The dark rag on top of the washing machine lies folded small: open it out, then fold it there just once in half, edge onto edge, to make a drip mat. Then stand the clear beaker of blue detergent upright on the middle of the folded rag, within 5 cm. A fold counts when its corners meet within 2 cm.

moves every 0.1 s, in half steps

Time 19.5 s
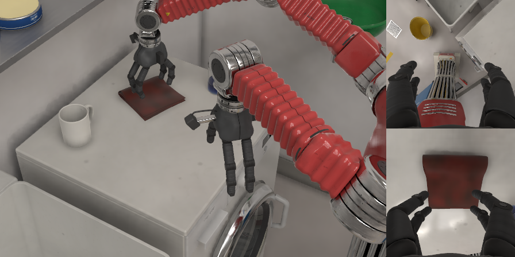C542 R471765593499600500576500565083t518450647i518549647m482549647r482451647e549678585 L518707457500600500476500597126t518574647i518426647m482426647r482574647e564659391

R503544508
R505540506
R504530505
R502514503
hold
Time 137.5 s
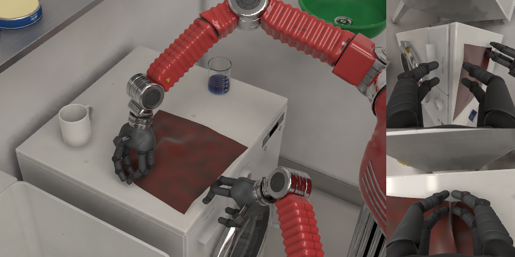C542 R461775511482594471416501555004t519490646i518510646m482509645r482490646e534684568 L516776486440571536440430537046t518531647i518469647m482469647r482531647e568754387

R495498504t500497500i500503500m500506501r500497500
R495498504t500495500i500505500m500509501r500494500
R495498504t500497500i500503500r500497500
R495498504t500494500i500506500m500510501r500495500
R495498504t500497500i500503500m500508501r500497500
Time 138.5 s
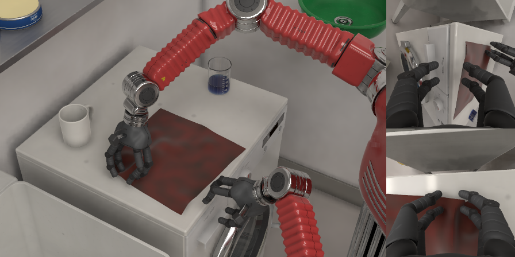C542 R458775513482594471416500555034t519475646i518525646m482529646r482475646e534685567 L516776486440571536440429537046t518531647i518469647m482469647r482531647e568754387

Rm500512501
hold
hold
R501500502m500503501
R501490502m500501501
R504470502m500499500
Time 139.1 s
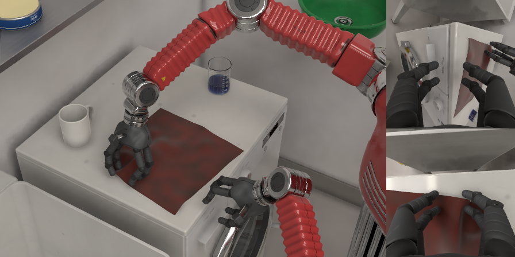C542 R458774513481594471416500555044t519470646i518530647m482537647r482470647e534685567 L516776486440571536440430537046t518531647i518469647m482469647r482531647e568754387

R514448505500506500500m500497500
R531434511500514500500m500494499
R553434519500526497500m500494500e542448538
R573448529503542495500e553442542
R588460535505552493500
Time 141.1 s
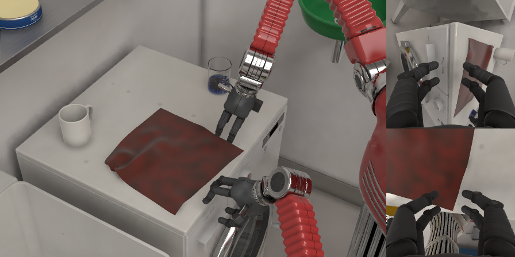C542 R525763543477597510540500592044t519470646i518530647m482530647r482470647e574651587 L516776486440571536440430537046t518531647i518469647m482469647r482531647e568754387

hold
R489500489498504497500t500498500i500503500m500502500r500497500 L502496496
R475502474495510494500i500502500r500498500 L501496492
R455506459493516488500t500495500i500505500m500505500r500495500e439508464 L500498484e501494482
R444510448490520485500t500499500i500501500m500502500r500498500e428522463 L500496480
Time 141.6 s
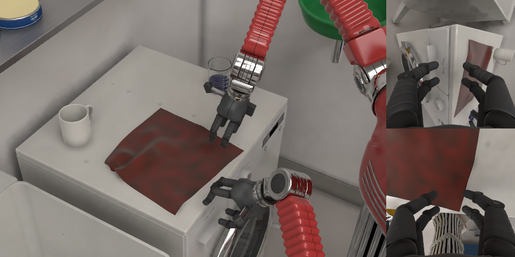C542 R520764538482598508545501589049t519467646i518532646m482532647r482468647e567652583 L516775485440571536440429537046t518531647i518469647m482469647r482531647e568753385

R437512440489522483500t500496500i500504500m500504500r500495500e422530462 L501496479
R437512440488522484500t500499500i500502500m500502500r500498500e428540467 L502496480
R443512443488520484500t500495500i500505500m500505500r500495500e437538468 L504496479
R452514451489518486500t500499500i500502500m500502500r500499500e447540475 L503496478
R464520467494512492500t500496500i500504500m500504500r500496500e459536484 L501494479
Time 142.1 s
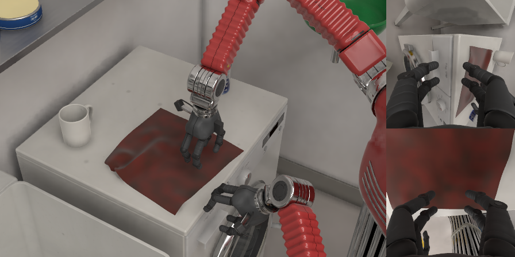C542 R505768523498600501561500579058t519463646i518537646m482537647r482463647e549661574 L517775479440571537440429537046t518531647i518469647m482469647r482531647e569752380

R479526483t500498500i500502500m500502500r500498500e472534494 L501496479
R491528492498500501500t500495500i500505500m500505500r500495500e482524496 L502496480
R493528495t500493500i500507500m500507500r500493500e484518492 L502496480
R495522497t500492500i500509500m500509500r500491500e487514493 L503494485
R498518497m500506500 L503496488
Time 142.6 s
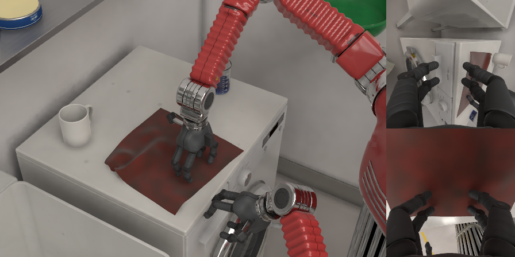C542 R502776520500600500563500578073t519455646i518544647m482544647r482456647e543667571 L517775474440571537440429537046t518531647i518469647m482469647r482531647e571752375

R499508498
L502498499
Rm500501500
hold
R503500500
R509500498500498500500r500497499
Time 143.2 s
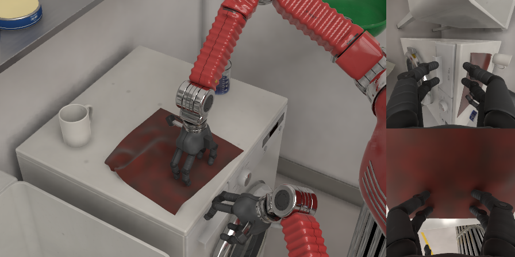C542 R501777519500600500563500578079t519453646i518548646m482547647r482454647e542668571 L517775473440571536440429537046t518531647i518469647m482469647r482531647e571752374

R517500492500494500500
R527500486500492500500
R536498482500490500500
R539498482500488500500m500501500r500501500e502504506
R538498483500488500500e502514516
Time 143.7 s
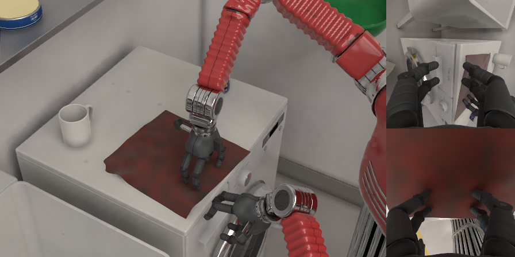C542 R508777516500600500557500582079t519453646i518548646m482548647r482451646e543667570 L517775473440571537440429537046t518531647i518469647m482469647r482531647e571752374

R532500485498490501500r500501501e501512512
R524498489498492501500e501502502
R513498495500496500500e500502500
Rr500501500e499502498
hold
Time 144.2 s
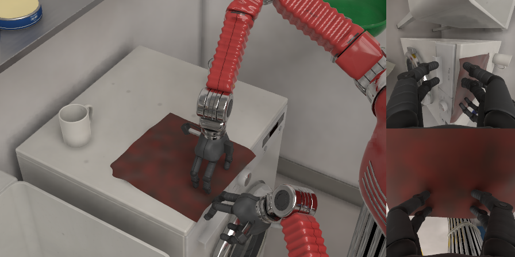C542 R513777513500600500552500585079t519453646i518548646m482549646r482452647e543668572 L517775473440571536440430537046t518531647i518469647m482469647r482531647e571752374

hold
hold
R501484504t500497500i500502500m500502500r500498500
R501470507501502502500
R504464515501516504500t500495500i500504500m500504500r500495500
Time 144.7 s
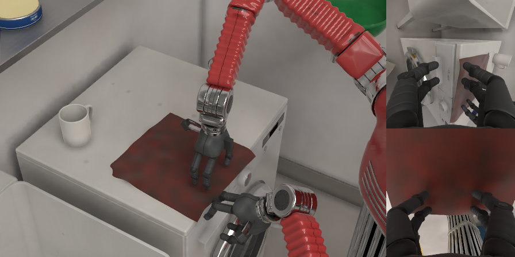C542 R512773514499600500553500585083t519450646i518549647m482550646r482451647e545667573 L517775473440571536440430537046t518531647i518469647m482469647r482531647e571752374

R509466521501530507500t500499500i500501500m500501500r500499500
R514474527501542507500t500497500i500504500m500504500r500496500
R514482527502550509500t499500500i500501500m500501500r500499500
R514486527502554509500t500496500i500504500m500504500r500496500
R514486527502552509500t500499500i500501500m500501500r500499500
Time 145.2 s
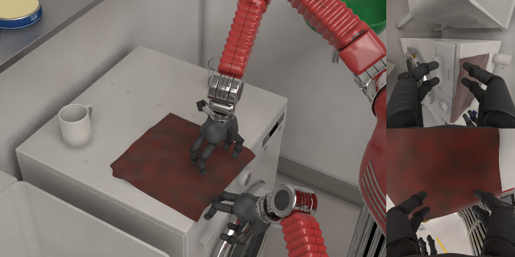C542 R515768521492600502583505556091t518446646i518553647m482554647r482446647e552662578 L517775473440571537440429537046t518531647i518469647m482469647r482531647e571752374

R515486529502552509500t500496500i500504500m500504500r500496500
R517488528502552509500t500499500i500501500m500501500r500499500
R518490526500554510500t500496500i500504500m500504500r500496500e521494514
R517492525500552510500t500499500i500501500m500501500r500499500e519498518
R518496526499552511500t500496500i500504500m500504500r500496500e519500518
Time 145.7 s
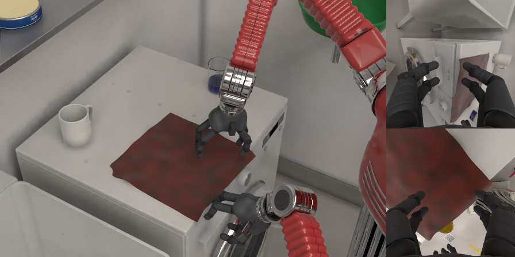C542 R519766528486599508598513513097t518443647i518556647m482557647r482443647e558660582 L517774473440571537440429537046t518531647i518469647m482469647r482531647e571752374

R520498525497552512500t500499500i500501500m500501500r500499500e522500518
R520498525494552512500t500496500i500504500m500504500r500496500e522502518
R519498524494554512500t500499500i500501500m500501500r500499500e520504520
R519498524497554512500t500496500i500504500m500504500r500496500
R520500522497550512500t500499500i500501500m500501500r500499500
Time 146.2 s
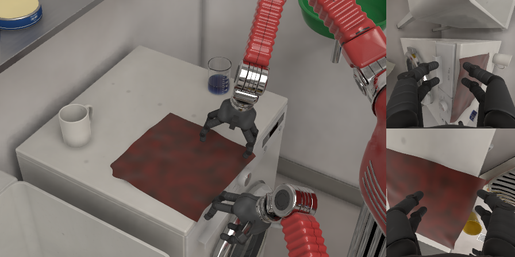C542 R523766535480597512591523467106t518439647i518560647m482561647r482439647e563660587 L517775473440571536440430537046t518531647i518469647m482469647r482531647e571752374

R516498518497542510500t500496500i500505500m500504500r500496500
R514500515498532507500t500494500i500507500m500506500r500493500
R506498508498516504500t500491500i500510500m500510500r500490500
hold
hold
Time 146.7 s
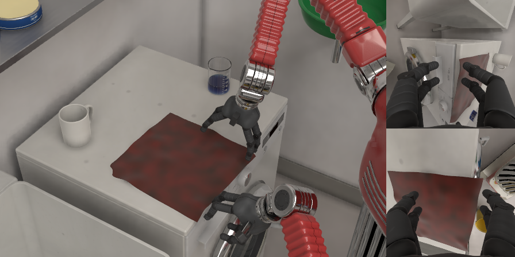C542 R525767537478596514582526450126t518429647i518571647m482571647r482429647e566662590 L517775473440571536440430537046t518531647i518469647m482469647r482531647e571752374

hold
R504508502501500502500 L492498509
R508520507502500503500t500499500i500501500r500499500 L483500521
R512532509504500505500t500498500i500502500m500502500r500498500 L472502532
R513538507505500506500 L467506539
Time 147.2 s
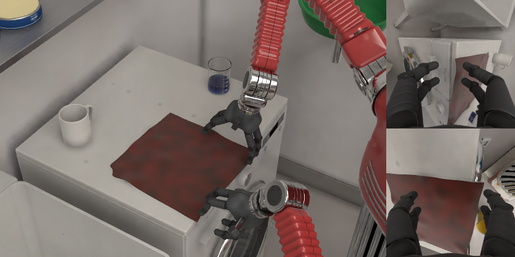C542 R527772538475596516582529450126t518427647i518573647m482573647r482427647e564664590 L513775478440571536440430537046t518531647i518469647m482469647r482531647e569752378

R511540504503500508500i500501500 L467510536
R507536502503500508500t500499500i500501500m500501500 L475516530
R504526502 L485522517
R503516500502500503500t500502500i500498500m500498500r500501500e481508489 L493526508
R500506500t500504501i500496501m500496501r500504501 L495522504
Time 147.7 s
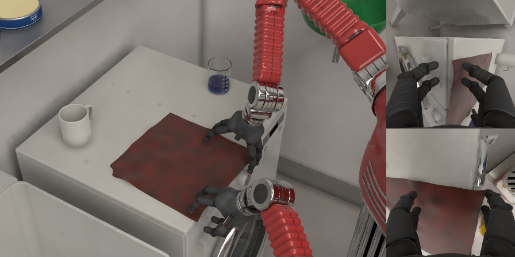C542 R527779539471594518580534451126t518427647i518572647m482573647r482427647e558669589 L507781483440571536439430537046t518531647i518469647m482469647r482531647e568753385

Rt500509503i500487504m500487504r500513504 L497516502
R501498502t500502500i500499500m500499500r500501500 L502506499
Rt500501501i500497501m500497501r500502501 L509500495
Rt500511502i500483503m500483503r500517503 L514498492
Rt500500499i500502498m500502498r500498498 L517498492
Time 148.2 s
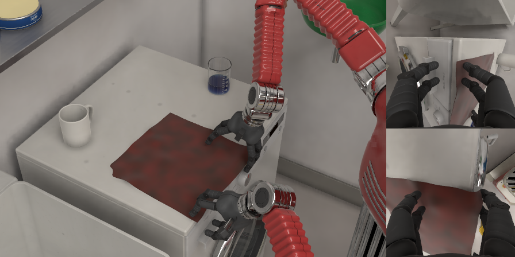C542 R527780539471594518580534451106t518438650i518559650m482559650r482441651e557669588 L509783482440571536440429537046t518531647i518469647m482469647r482531647e569754384

Rt500500498i500503497m500503497r500497497 L515498493
Rt500498497i500506496m500506496r500493496 L511498494
Rt500501499r500500498
Rt500506501i500492502m500492502r500508502
Rt500502500i500499500m500499500r500500499
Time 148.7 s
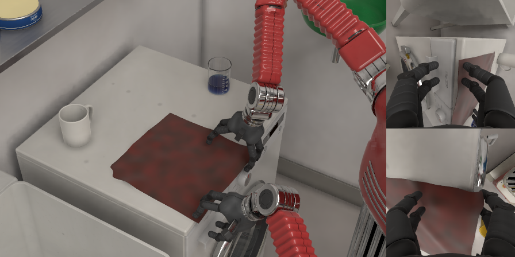C542 R527780539471594518580534451107t518438647i518561648m482562648r482438648e557669588 L510783481440571537440429537046t518531647i518469647m482469647r482531647e570755383

Ri500499500m500499500r500501500
Rt500504501i500493501m500493501r500506501
Rt500513501i500480502m500480502r500520502
Rt500499499i500501499m500502499r500499499
Rt500497498i500505498m500505498r500496498
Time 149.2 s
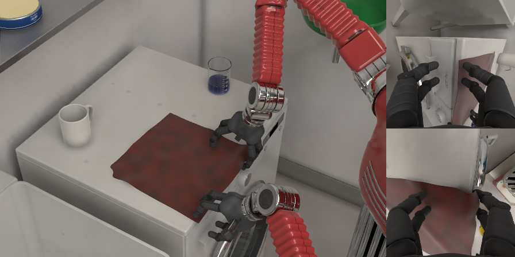C542 R528780539471594518580534451095t518443647i518554648m482555648r482446648e557669588 L510783481440571536440429537046t518531647i518469647m482469647r482531647e570755383

R500498500t500495499i500508498 L502498499
Rt500501500i500501499m500500499r500500499
Rt500505500i500495500m500496500r500505500
Rt500502500i500498500m500498500r500501500
Rt500503500i500498500m500498500r500502500
Ri500497500m500497500r500503500
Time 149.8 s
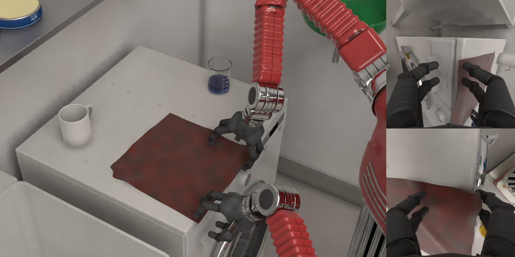C542 R527780539471594518580534451096t518444647i518556647m482556647r482444647e557669588 L510783481440571537440429537046t518531647i518469647m482469647r482531647e570755383

Rt500508501i500487501m500487501r500514501
Rt500501500i500499500m500499500r500501500 Lr500499500
Ri500499500m500499500r500501500
Rt500503500i500494500m500494500r500505500
Rt500506500i500490500m500490500r500510500
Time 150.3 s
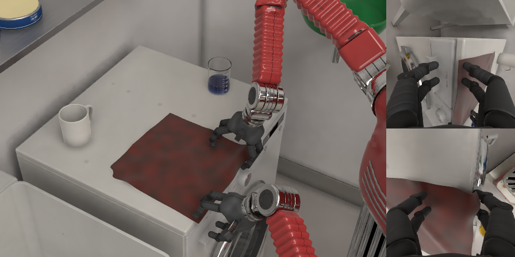C542 R528780539471594518580534451087t518448647i518550647m482550647r482451647e557669588 L510783481440571536440429537046t518531647i518469647m482469647r482531647e570755383

Rt500501500i500502500m500502500r500497500
Ri500504499m500504499
Ri500505499m500505499r500492499
hold
Rt500503500i500498500m500498500r500501500 L500496503
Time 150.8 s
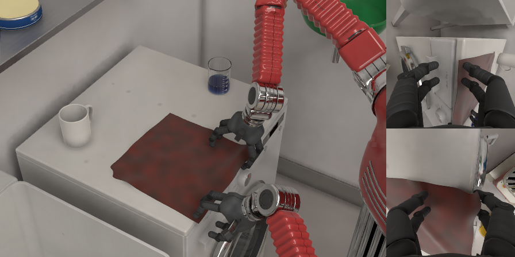C542 R527780539471594518580534451088t518449647i518552646m482553646r482448647e557669588 L510783481440571537440429537046t518531647i518469647m482469647r482531647e570755383

R503496500499500498500t500502500r500502500 L492492506
R504494499498500497500t500503499i500496500m500496500r500503500 L487492510
R504494499496500495500t500502499i500496500m500495500r500504500 L486494511
R506494498496500495500t500511500i500484500m500484500r500516500 L489502509
R505494496496500495500t500500501i500497500m500497500r500502500 L492506506
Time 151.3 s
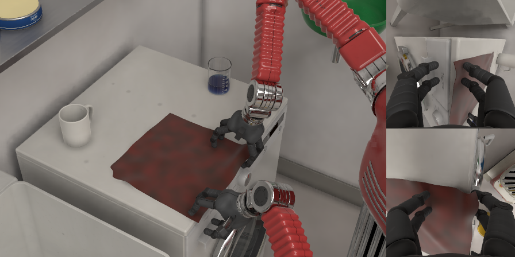C542 R528779539474595516581531450075t518455646i518545646m482545646r482455647e559669589 L507782483440571536440430537046t518531647i518469647m482469647r482531647e569754385

R505494496t500501500i500499500r500502500 L497506502
R503492498499500496500t500499500i500502500r500498500
R506492498498500494500m500501500r500503500 L503502498
R506492498496500495500t500504500i500501500 L506502495r500499500
R506494498498500497500t500509499i500486499m500486499r500513499 L511502494
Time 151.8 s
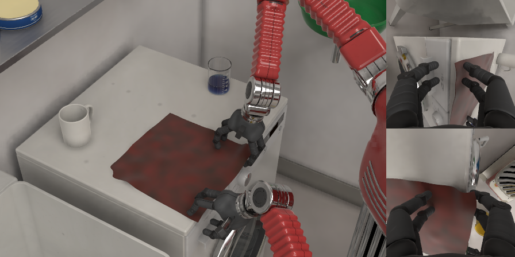C542 R529778538478596514582526450072t518457647i518544647m482545646r482458647e560668590 L507783483439571537440429537047t518532647i518469647m482469647r482533647e569755385

R506494498498500497500t500501500i500499500m500498500r500501500 L514502492t500498500
R505494496498500497500t500501500i500497500m500497500r500502500 L515500490r500497500
R505496496498500497500t500502500i500498500m500498500r500499500 L512500493t500498499
R506496498498500497500t500505500i500495500m500495500r500504500 L509500495500500500500r500496499
R506496498498500497500t500505500i500495500m500495500 Lt500498499
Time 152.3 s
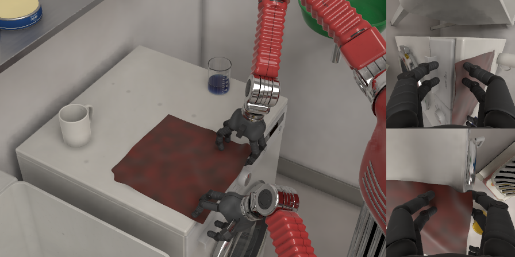C542 R531777537480597512583523449058t518463646i518537646m482537646r482464647e561668590 L510783482439570537440429537047t518532646i518469647m482469647r482533647e570755383

R506494498498500497500t500505500i500495500m500495500r500505500
R506494498499500496500t500502500 Lt500498500
R506496498499500496500t500511498i500484497m500484497r500517496 Lt500498500r500496500
R505496496498500497500t500501500i500499500m500499500r500501500
R503496498t500502501i500499501m500499501r500500501
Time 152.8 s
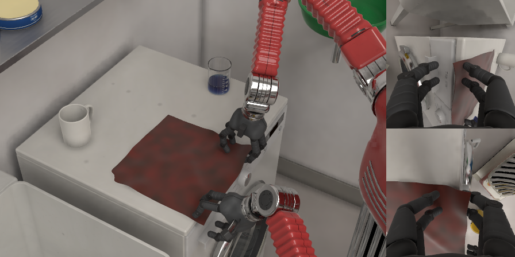C542 R532777536484598511584519449037t518472646i518526645m482526645r482476645e562667591 L510783482439570537440429537046t518531646i518469647m482469647r482532647e570755383

R503496500499500498500t500499501
hold
Lt500498500
Lr500495500
Rt500503500i500497500m500497500r500503500 L500498500t500496500i500503500m500503500
R502496499499500498500t500505499i500492498m500492498r500508498 L500494500t500494499i500509498m500508498r500491498
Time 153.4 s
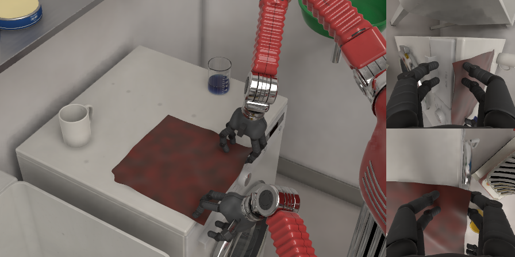C542 R532777536484598510584519449041t518472647i518528647m482529647r482471647e562667591 L510783482439570537440429537045t518530647i518469647m482469647r482531647e570755383

R503496498t500501500i500498500m500499500r500502500 L498492501t500483495i500525492m500524492r500475492
R506496498498500497500t500503500i500497500m500497500r500503500 L497490502t500472489i500539483m500538483r500461483
R508496497t500504501i500496501m500497501r500504501 L497490502t500470487i500538479m500538480r500459479
R506496498499500498500i500495500r500505500 L497492502t500480492i500524488m500525489r500471486
R506496498499500498500t500505500i500495500m500495500r500505500 L497490502t500486495i500516493m500518493r500479491
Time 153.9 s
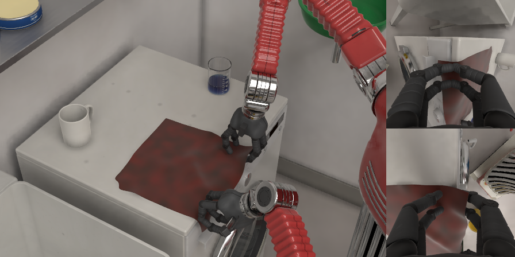C542 R533776536486599509584516449028t518478647i518522647m482523647r482478647e563667591 L509781482440571537440429537000t518508640i518498637m482496638r482506639e569754384

R508496497498500497500t500505500i500495500m500495500r500505500 L498490501t500511507i500484510m500486509r500512508
R508496497t500506500i500495500m500495500r500505500 L497490502t500508505i500487508m500489507r500509506
R506496498498500497500t500505500i500495500m500495500r500505500 L497490502t500505503i500491506m500493505r500505504
R506498498t500506500i500494500m500495500r500505500 L495494504t500491497i500513495m500514495r500486495
R505498496499500496500i500495500m500495500r500505500 L495494504t500480490i500529484m500530483r500470483
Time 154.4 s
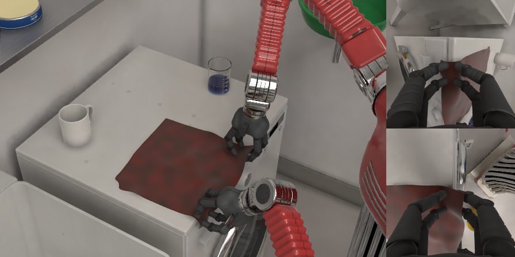C542 R535776535489599507585513448013t518486647i518514647m482516647r482485647e564667592 L508779483440571537440429537005t518511645i518491645m482490645r482510645e568753384

R505496496t500506500i500494500m500495500r500505500 L497492502t500474485i500536475m500537475r500463475
R505496496499500498500t500506500i500494500m500495500r500506500 L496492501t500477486i500531478
R506498498499500498500t500506500i500494500m500495500r500506500 Le493490501
R504498499499500498500t500506500i500494500m500494500r500506500 Lt500477486
Rt500507499i500492499m500494499r500506499
